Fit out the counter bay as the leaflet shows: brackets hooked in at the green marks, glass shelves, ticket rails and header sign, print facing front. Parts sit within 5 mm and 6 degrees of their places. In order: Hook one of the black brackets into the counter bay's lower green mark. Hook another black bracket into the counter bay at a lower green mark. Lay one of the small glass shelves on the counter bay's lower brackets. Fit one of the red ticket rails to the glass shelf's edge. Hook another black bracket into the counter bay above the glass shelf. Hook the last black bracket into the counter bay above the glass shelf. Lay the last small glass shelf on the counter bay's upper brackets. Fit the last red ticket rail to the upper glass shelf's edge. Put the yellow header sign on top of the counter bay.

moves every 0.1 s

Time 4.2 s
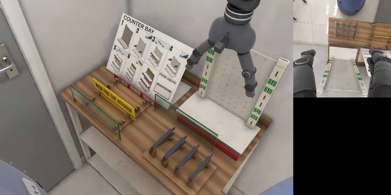C549 R550625381500600500422500563152t500408677i515590678m485590678e595531283

R498499500t500501500i500499500m500499500
R498506497501500499500t500509500i500491500m500491500e500498495
R499518493502500498500t500512500i500488500m500488500e499492488
R499532487504501498500t500511499i500489499m500489499e504499483
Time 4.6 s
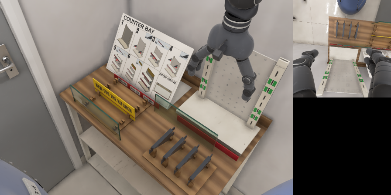C549 R551631379502600502422500563139t500418677i515580679m485580679e595529281

R499542482506501497500t500508499i500490499m500490499e513515480
R499548480507501497500t500507500i500489500m500489500e518527481
R499551481507501497500t500506500i500488500m500488500e518532484
R499551482507501496500t500506500i500488500m500488500e517533487
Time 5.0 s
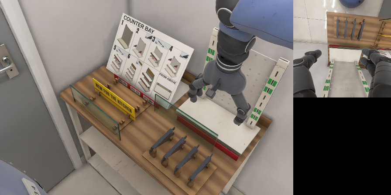C549 R551651371506599511423498564116t500427677i515566678m485566678e600536275

R499552482507501496500t500507500i500488500m500488500e517535486
R499552482507501496500t500508500i500488500m500488500e516537487
R498553482507501496500t500508500i500488500m500488500e515538490
R497551483507501496500t500509500i500488500m500488500e514538491
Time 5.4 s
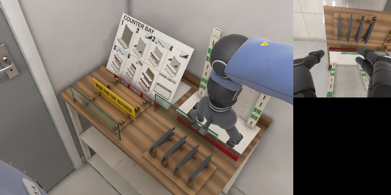C549 R552674364512597520424496565093t500436677i515552678m485552678e606550272

R497548483506501497500t500509500i500488500m500488500e512537491
R498543486505501498500t500510500i500488500m500488500e510535491
R499537490503501498500t500510500i500488500m500488500e509532494
R499529494t500510500i500488500m500488500e506525498
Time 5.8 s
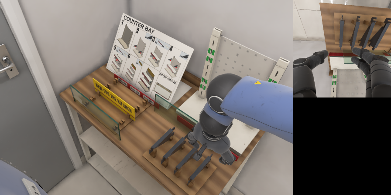C549 R552690360515596525425494566070t500447677i515539678m485539678e610564271

R498520498501500499500t500512500i500488500m500488500e504518499
R498510500t500512500i500488500m500488500e502509498
Rt500512500i500489500m500489500
R499500499t500512500i500495500m500495500
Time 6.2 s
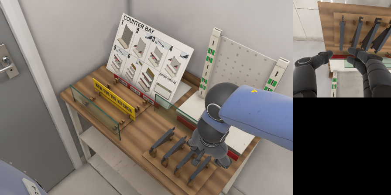C549 R552696359515595526425494566038t500463677i515524678m485524678e611568272

Rt500512500i500496500m500496500
R499499500t500513500
Rt500502499i500496499m500496499
Rt500507497i500492498m500492498
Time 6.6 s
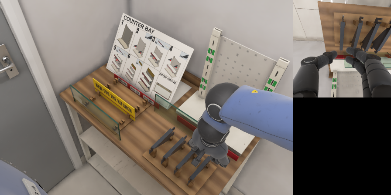C549 R552696359515595526425494566024t500474676i515520678m485520678e611568272

R497497501t500503500i500499500m500499500
Rt500508499i500497499m500497499
Rt500499501i500504501m500504501
Rt500499501
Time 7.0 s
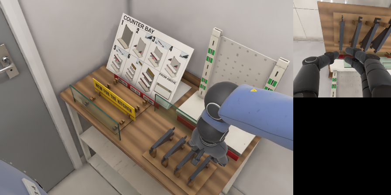C549 R551696360515595526425494566018t500478676i515519677m485519677e611567272

hold
R499501499
R498510499
R498522498
